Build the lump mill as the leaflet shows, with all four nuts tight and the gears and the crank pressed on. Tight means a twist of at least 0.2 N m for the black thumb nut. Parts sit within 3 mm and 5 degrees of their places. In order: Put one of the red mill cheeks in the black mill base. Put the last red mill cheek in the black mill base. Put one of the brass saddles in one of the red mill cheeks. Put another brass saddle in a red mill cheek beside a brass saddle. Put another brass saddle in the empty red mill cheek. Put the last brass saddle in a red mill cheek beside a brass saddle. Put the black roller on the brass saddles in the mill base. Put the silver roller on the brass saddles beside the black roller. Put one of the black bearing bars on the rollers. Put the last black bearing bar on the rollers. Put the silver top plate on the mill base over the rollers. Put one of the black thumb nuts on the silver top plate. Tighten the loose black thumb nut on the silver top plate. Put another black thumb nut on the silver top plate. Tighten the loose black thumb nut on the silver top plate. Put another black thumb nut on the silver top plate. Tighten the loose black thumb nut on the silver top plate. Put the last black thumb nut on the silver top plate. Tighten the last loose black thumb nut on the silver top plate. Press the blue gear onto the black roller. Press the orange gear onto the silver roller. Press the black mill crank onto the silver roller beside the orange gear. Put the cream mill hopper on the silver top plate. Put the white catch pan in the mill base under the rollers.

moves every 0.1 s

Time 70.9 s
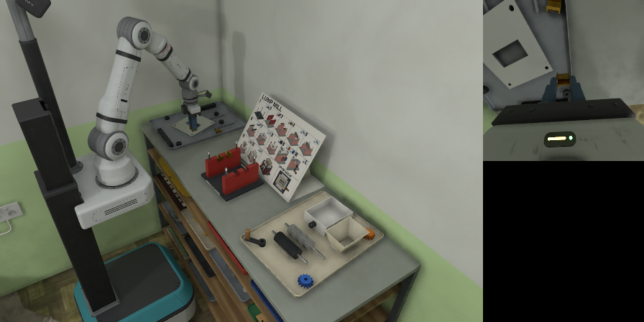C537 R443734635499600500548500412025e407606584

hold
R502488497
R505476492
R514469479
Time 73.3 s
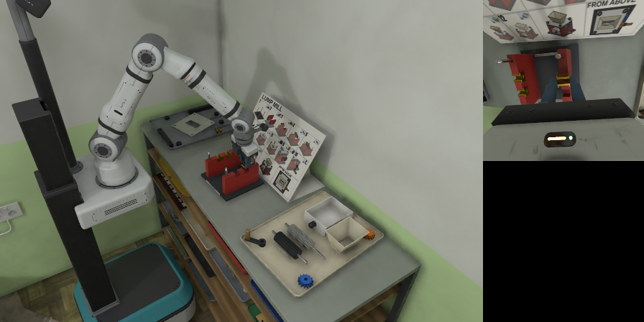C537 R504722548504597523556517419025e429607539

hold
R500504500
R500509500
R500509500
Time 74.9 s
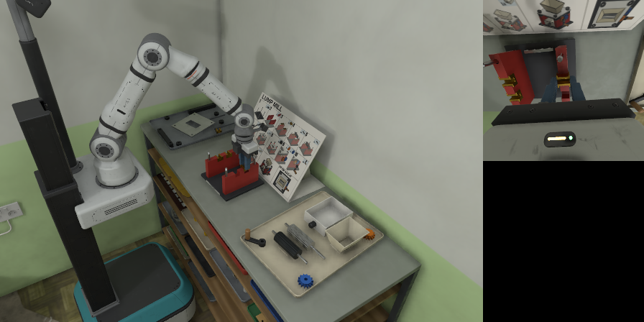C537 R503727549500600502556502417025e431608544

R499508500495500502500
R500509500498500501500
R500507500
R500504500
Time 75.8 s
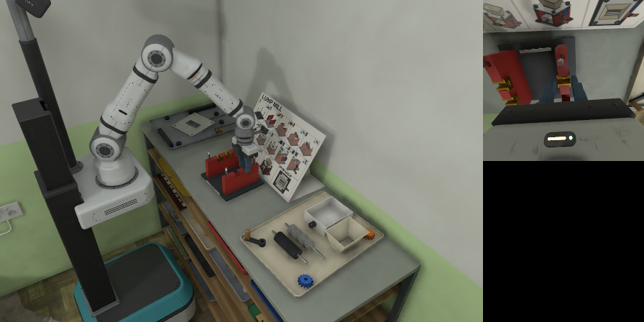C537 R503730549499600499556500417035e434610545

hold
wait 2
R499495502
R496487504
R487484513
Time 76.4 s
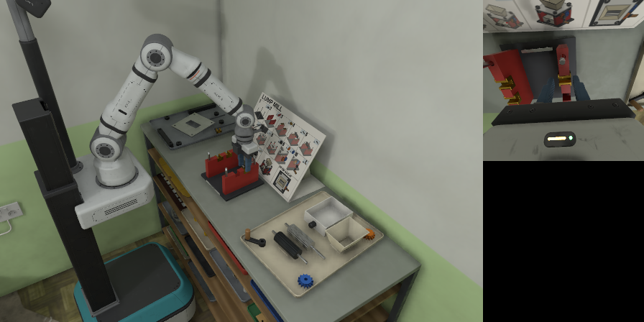C537 R503728550499600499556500417036e432609545

R475489526500501500500
R464494538500503500500
R458497544500505500500
R456498547500507500500
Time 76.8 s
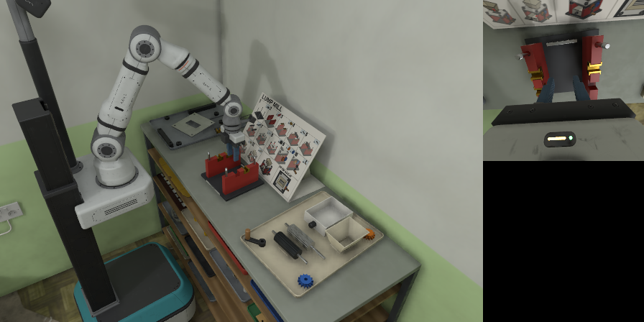C537 R489725564499600499553499415036e422603551

R459500549500507500500
R464500551500507501500
R469500554501506501500
R476500558501506500500
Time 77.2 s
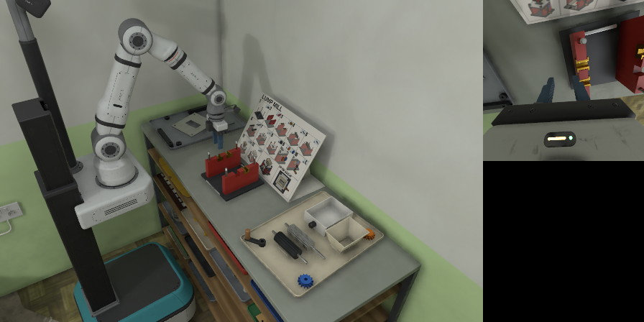C537 R474724585499600499544499410036e413600558

R482500562501505500500
R489500565501505500500
R495501566501506501500
R499501566501506501500
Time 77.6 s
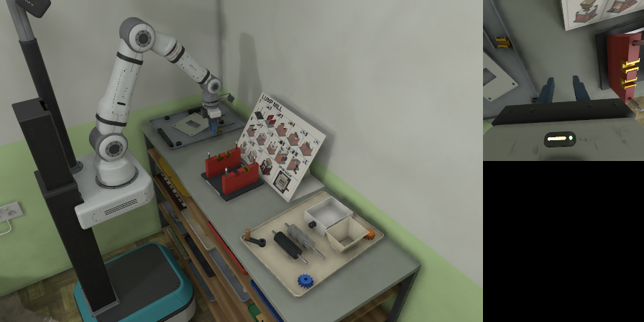C537 R469724612499600499537499407036e414603570

R503501565501506500500
R505504564501506500500
R506509562501505500500
R507516555501504500500
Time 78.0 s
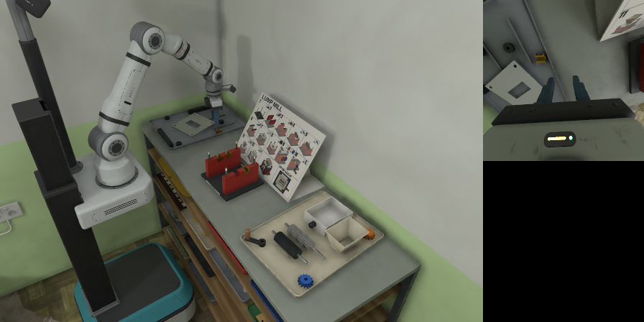C537 R471726638499600499529500404036e418611585

R506523544
R504527530
R502527517
R502520508
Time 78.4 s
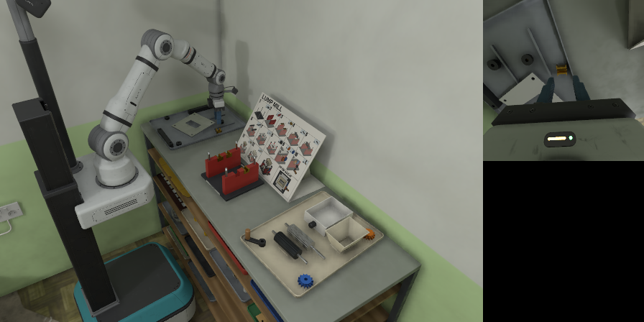C537 R472737652499600499527500404036e423621595

R501509502
R500502500
hold
hold
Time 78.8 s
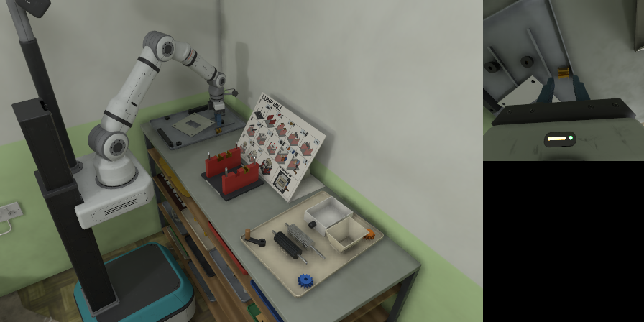C537 R472739652499600500527500404036e424622597

R500511500500500500496
R500522499
R500526500
R500520500
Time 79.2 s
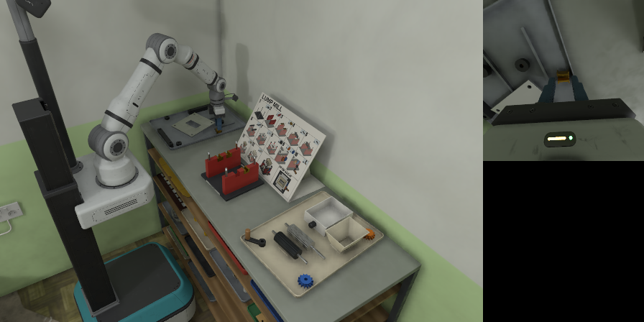C537 R473746652499600500527500404032e426626599

R499511500
R500504500
hold
hold
R500500500500500500468
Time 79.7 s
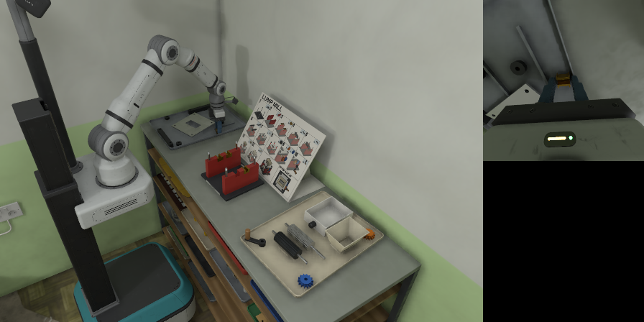C537 R473749652499600500527500404032e427627600

hold
hold
hold
R500495500
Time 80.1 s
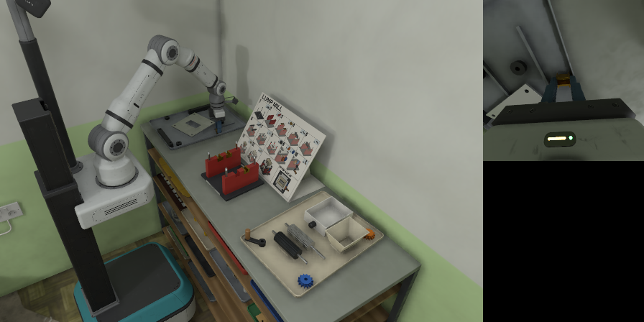C537 R473749652499600500527500404025e427627600

R500487500
R500478500
R500470500
R500470499
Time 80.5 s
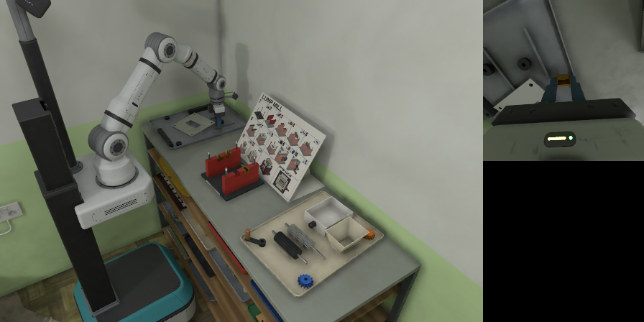C537 R473741652499600500527500404025e425623597

R500476499
R500486500
R500493500
hold
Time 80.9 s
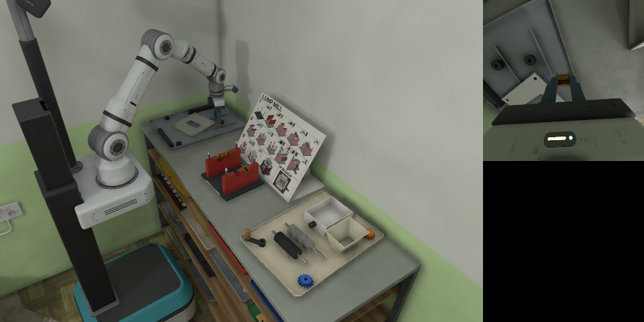C537 R473734652499600500527500404025e423620595

hold
hold
R500488499
R501473495
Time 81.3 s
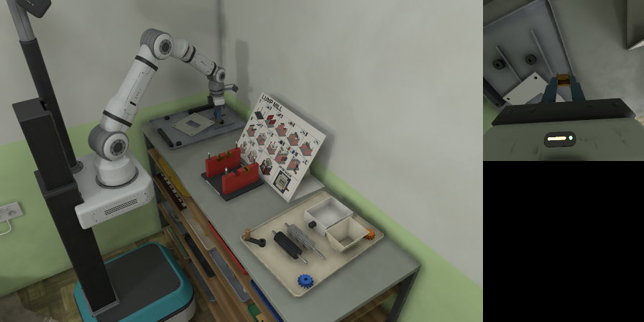C537 R473731652499600500527500404025e422620594

R503459483
R506455470
R510461456501498500500
R513472446502497500500
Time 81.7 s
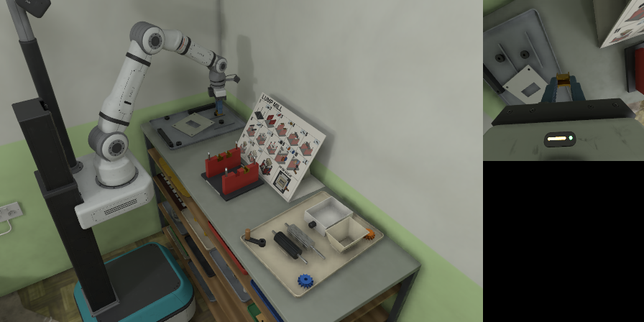C537 R476715638499600502529502404025e418610583

R514483440503496499500
R514490438504494499500
R513495437504494499500
R513498437504494498500
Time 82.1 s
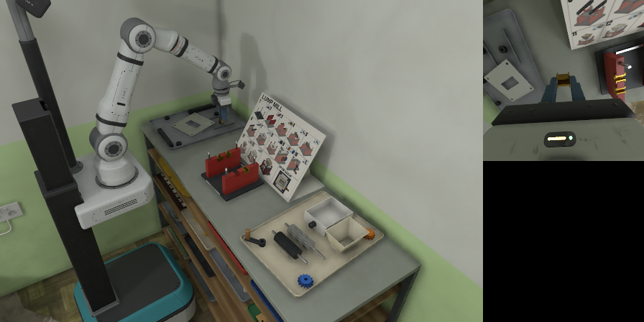C537 R481711612501600508536507407025e414602567

R513499437504493498500
R513499437505493498500
R514500437505493498500
R514500437505493498500
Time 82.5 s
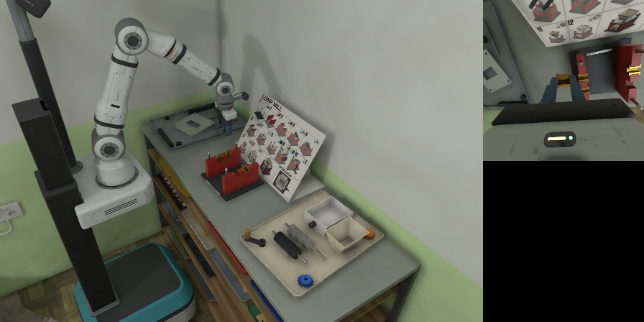C537 R486711585502599516546513412025e412599554

R514500438504494498500
R514501438504494498500
R515504439503495498500
R515508441503495498500
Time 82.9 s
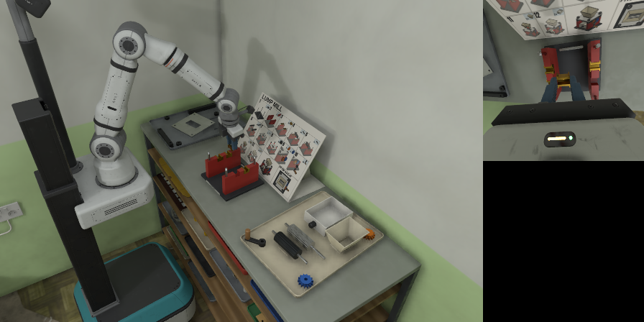C537 R492712559504597522554517417025e414599544

R512513447
R509518456
R507521471
R505521484
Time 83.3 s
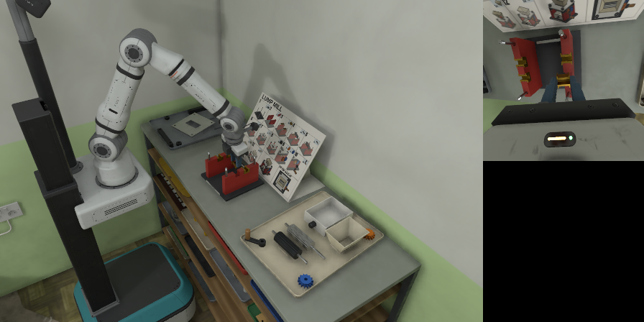C537 R495719543504597524555518419025e421602537

R502514494
R500505498
hold
hold
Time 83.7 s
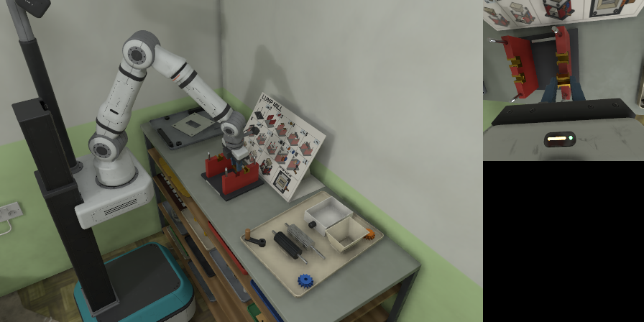C537 R496722542504597523555517418025e423604536

R500505500
R499509500
R499509500
R500505500
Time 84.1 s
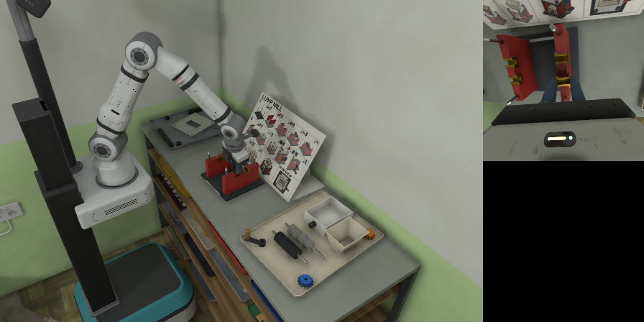C537 R495725542504597523555517418025e425605536

R498502500
R497501501
R496500501
R497500500
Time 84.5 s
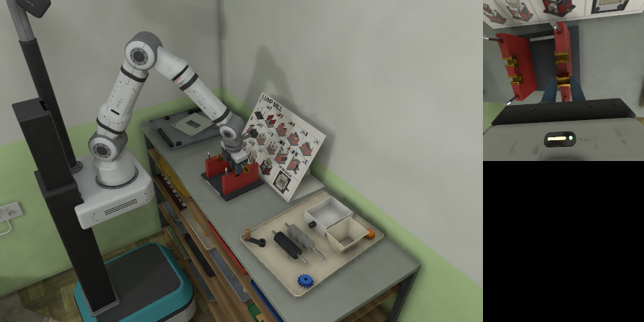C537 R495725542504597523555517418025e425604536

R497500500498499501500
R498500500495499501500
R498501501491499502500
R498502501489499503500
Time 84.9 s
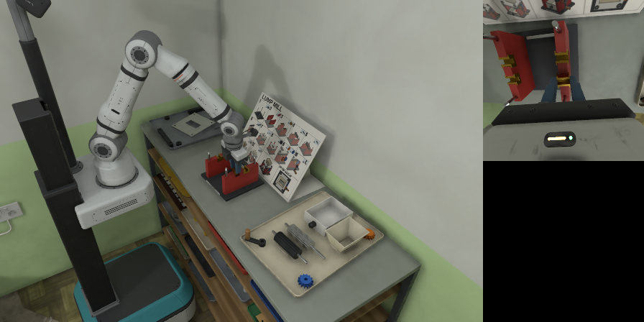C537 R495726543503599514556510418025e424604538

R499503501488499503500
R499504501489500502500
R500506501492500502500
R500508500495500501500
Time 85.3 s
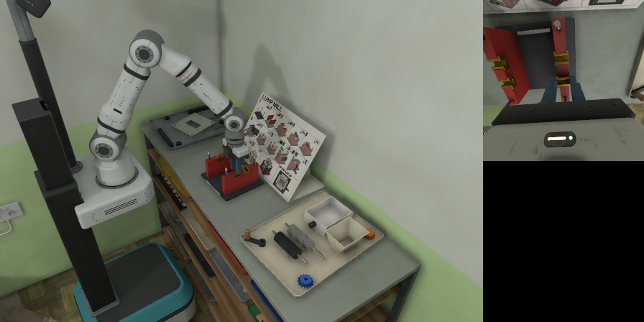C537 R495728543500600501556501417025e426605542

R500508500
R500507500499500500500
hold
hold
R500501501500500500540
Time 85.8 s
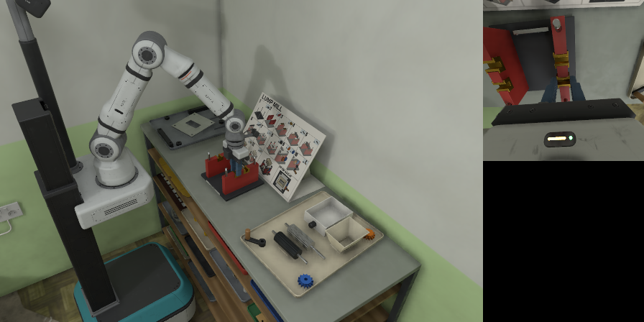C537 R495730543500600499556500417025e428606542

R500501501500500500540
R500501500500500500540
R500501500500500501540
R500500500500500500540
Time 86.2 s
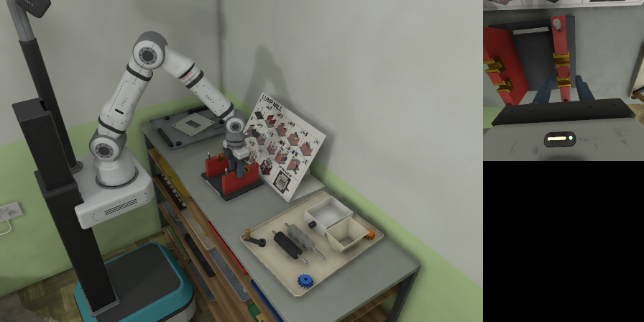C537 R495730543499600499556500417051e428606542

R500499500500500500540
R500499500500500500540
R500500500500500500540
R500500500500500500536
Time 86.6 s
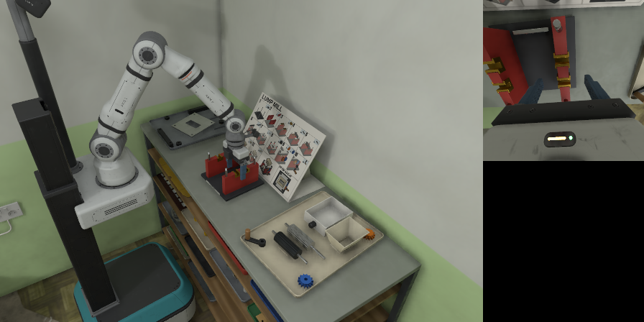C537 R495730543499600499556500417087e428606543

hold
hold
hold
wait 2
R500499499
